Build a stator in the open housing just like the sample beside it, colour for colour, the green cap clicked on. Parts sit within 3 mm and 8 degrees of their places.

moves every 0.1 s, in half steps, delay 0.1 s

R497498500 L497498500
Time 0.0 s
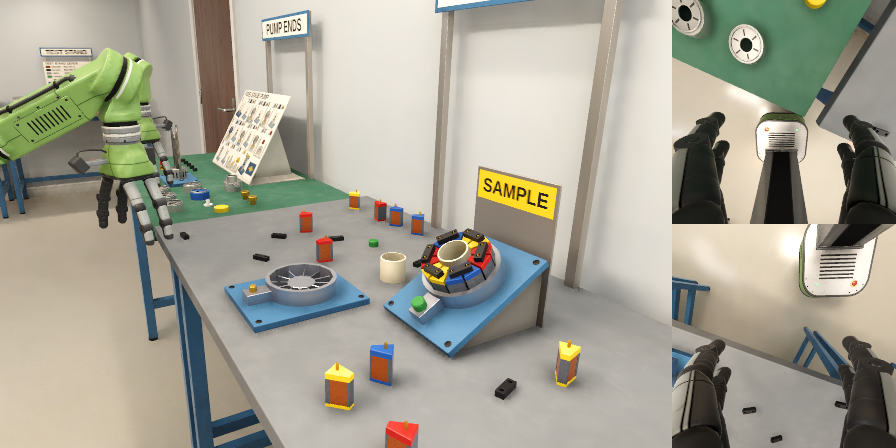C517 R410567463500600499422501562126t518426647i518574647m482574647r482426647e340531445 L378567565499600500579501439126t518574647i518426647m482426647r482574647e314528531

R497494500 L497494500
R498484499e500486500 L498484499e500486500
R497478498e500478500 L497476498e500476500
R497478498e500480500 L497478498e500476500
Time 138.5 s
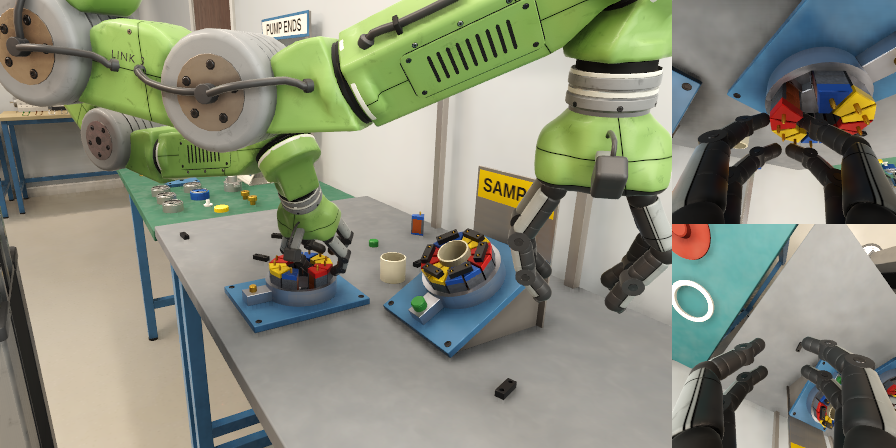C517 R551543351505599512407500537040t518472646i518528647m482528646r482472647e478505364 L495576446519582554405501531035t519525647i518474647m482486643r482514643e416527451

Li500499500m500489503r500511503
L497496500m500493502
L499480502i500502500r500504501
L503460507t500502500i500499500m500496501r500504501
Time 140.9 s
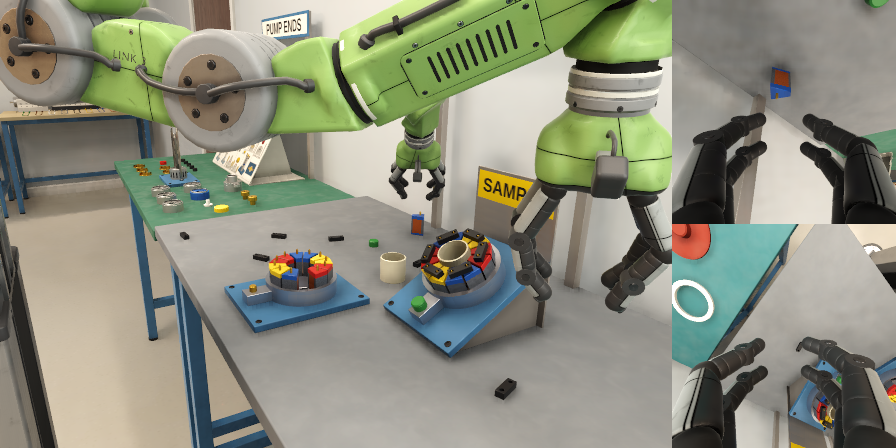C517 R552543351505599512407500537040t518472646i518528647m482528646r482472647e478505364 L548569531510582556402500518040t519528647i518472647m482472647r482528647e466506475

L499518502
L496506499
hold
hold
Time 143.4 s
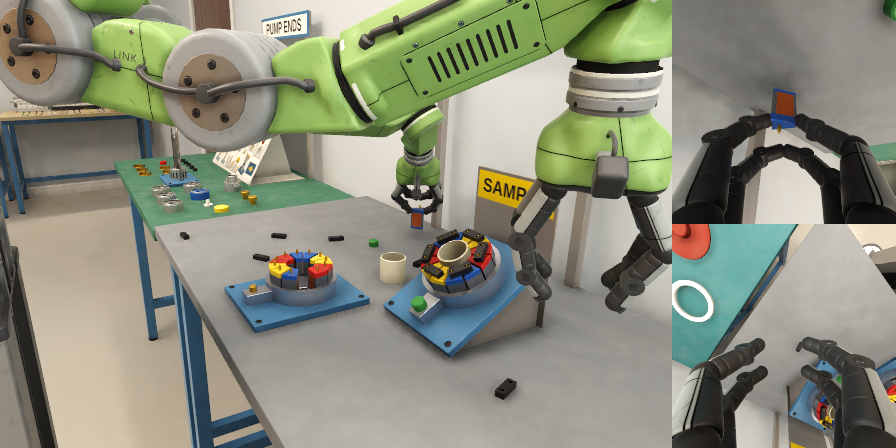C517 R552543351505599512407500537040t518472646i518528647m482528646r482472647e478505364 L546573526514582556403501523021t519518645i518481645m482495641r482505641e460512471

L445460419500524500500i500536482m500520489
L436470411500528500500t500476489m500519489r500481489
L433472408500532500500i500535482
L434474407502536501500m500519489
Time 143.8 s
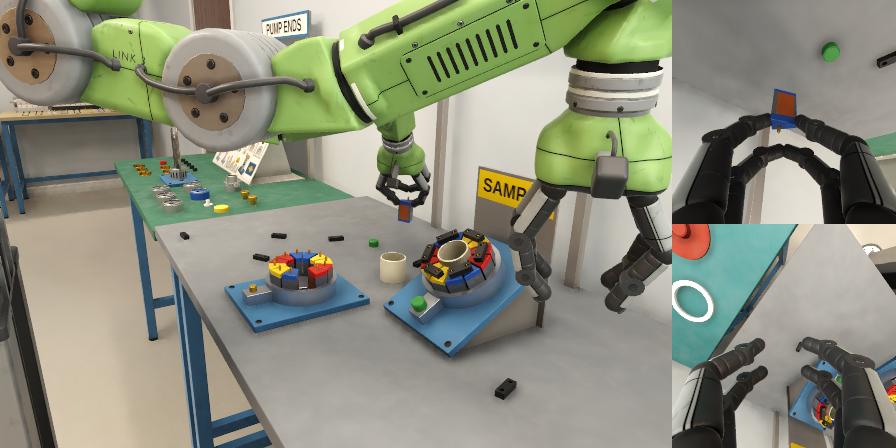C517 R551543351505599512407500537040t518472646i518528647m482528646r482472647e478505363 L535565509525582552409502540021t518518645i518481646m482495641r482505641e440521463

L434474407500538503500t500477490m500518490r500482490
L435478405499540502500i500534483
L435480405499542502500
L435482405500542500500i500533484m500517491r500483491
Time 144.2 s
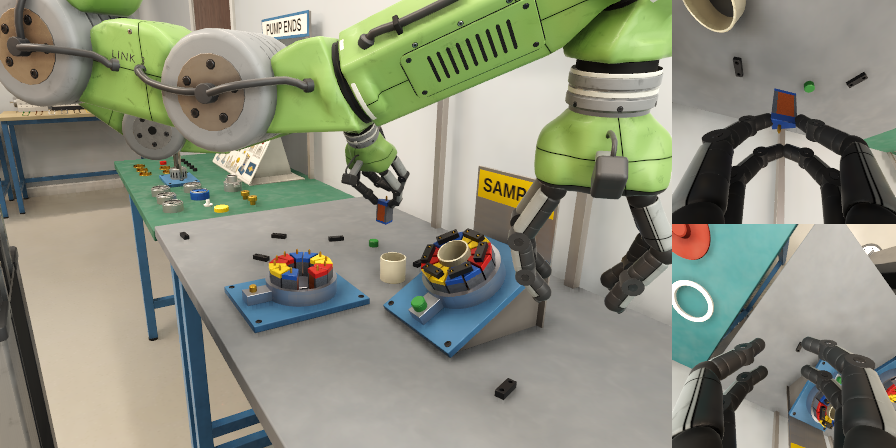C517 R551543351505599512407500537040t518472646i518528647m482528646r482472647e478505364 L523560488538582543424501564021t518519646i518481646m482495641r482505641e420525458

L434484407500542500500
L433484411499540502500t500478490i500532484m500516491r500484491e416492502
L433484411499540502500t500479491i500531485m500515492
L433488408499538502500r500485492
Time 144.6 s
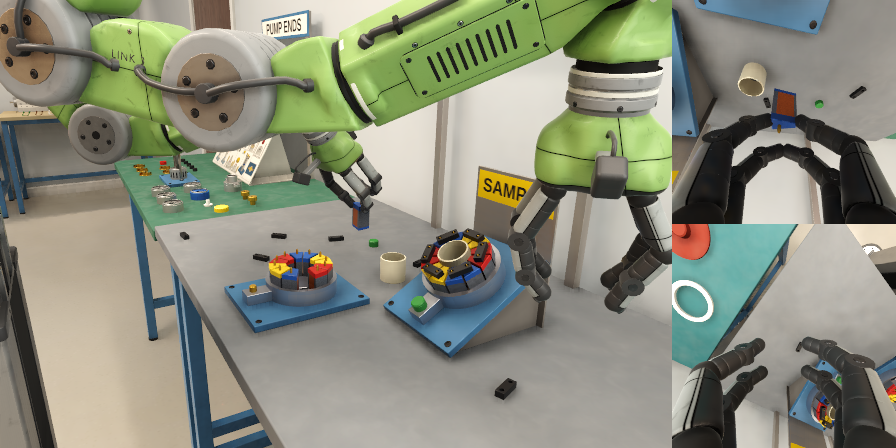C517 R551543351505599512407500537040t518472646i518528647m482528646r482472647e478505364 L510556468549582531446501584022t518519646i518481646m482495641r482505641e402524458

L432492403500536500500
L432500405500532500500
L434508409499528502500
L447520426499522502500i499530486m500514493r500486493
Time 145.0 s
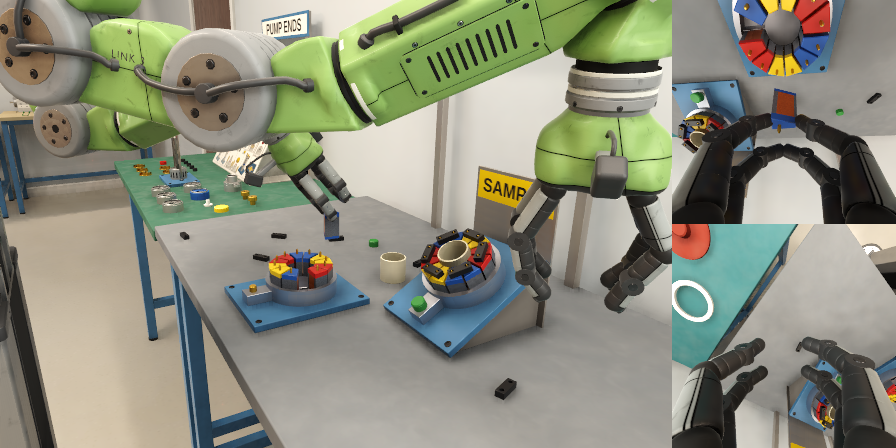C517 R551543351505599512407500537040t518472646i518528647m482528646r482472647e478505364 L496555448555581519467501595022t518519646i518481646m482495641r482505641e390523463

L459528444499516502500
L477532467
L492528484497504500500t501480491i499530486
L498518496t501480492
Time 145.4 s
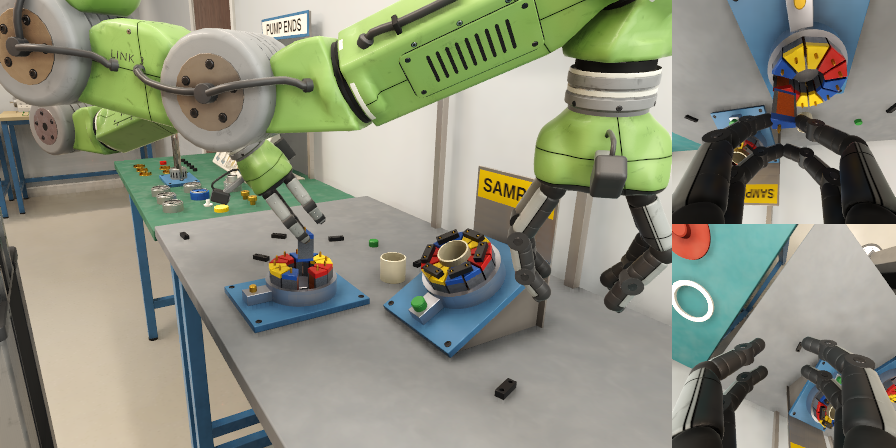C517 R551543351505599512407500537040t518472646i518528647m482528646r482472647e478505364 L490560438556582514476500597022t518519646i518481646m482494641r482505641e388524466

Li499529487m500513493r500487493
Li499529487
Li499529487
hold
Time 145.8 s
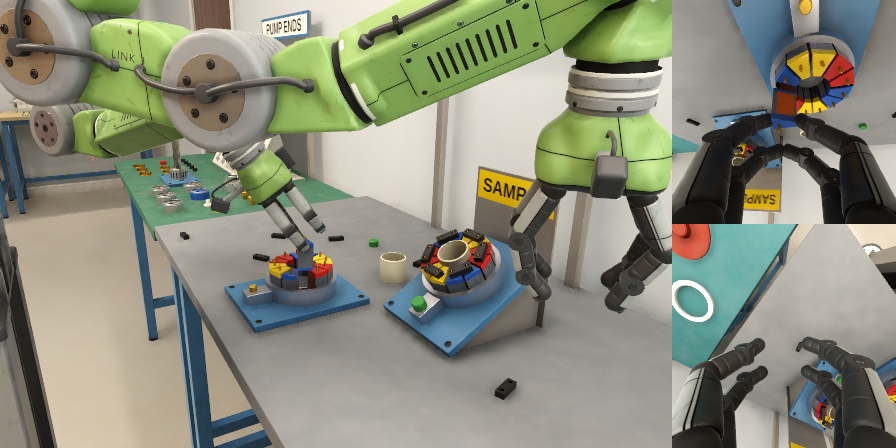C517 R551543351505599512407500537040t518472646i518528647m482528646r482472647e478505364 L490562437556582512477501597022t519519646i518481646m482494641r482505641e388524467

Lt499481492i499528488m500512494r500488494
L497500500501500498500t499482492i499527488m500511494r500489494
L496500499502500494500i499527488
L496504499502500494500
L496510499i499527488
